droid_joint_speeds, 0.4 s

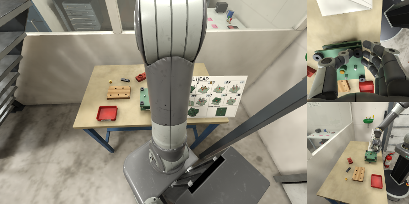R joints 7 10 -29 136 -3 41 171, 353 -204 125, 0 0 -100, -71 70 0, 25, tips 0 -25 176, 30 21 178, 0 23 178, -30 21 178. Torso joints 816. Base. Head -36 55. Camera -1 114 794, 46 -34 -82, -59 -81 0

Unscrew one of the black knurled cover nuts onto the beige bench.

[0.19, -0.01, 0.19, -0.01, -0.06, 0.03, -1.35, 0.94, 0.000, 0.029, -0.012, 0.000, -0.014, -0.005, 0.000, -0.017, -0.005, 0.000, -0.017, -0.005, 0.000, 0.000, 0.000, 0.000, 0.00, 0.00]
